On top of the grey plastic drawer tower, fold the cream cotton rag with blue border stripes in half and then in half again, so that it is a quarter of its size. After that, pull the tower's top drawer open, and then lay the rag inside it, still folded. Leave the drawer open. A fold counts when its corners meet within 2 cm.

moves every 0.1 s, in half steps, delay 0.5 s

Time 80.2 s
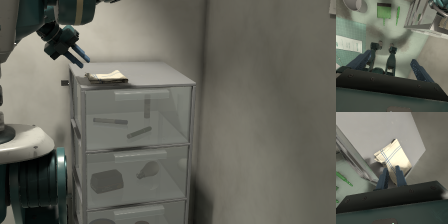C517 R437575612563570533576435493020e466510564 L397529545501600500595499531110e326472518

R505498497474484521500
R503498497476484520500
R503498497487490514500
hold
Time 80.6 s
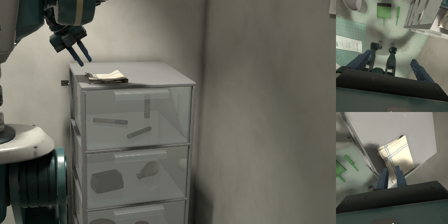C517 R438574611547585525585449514022e476507563 L397529545501600500595499531110e326472518

hold
hold
R505506505499514504497
R509512510499528511493
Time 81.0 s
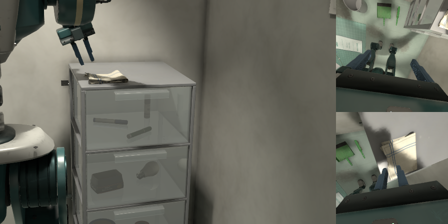C517 R439574610531594513589467532025e483507561 L397529545501600500595499531110e326472518

R511514512500536515500
R509512512502536514497
R511510512502536514500
R511512512502534514496
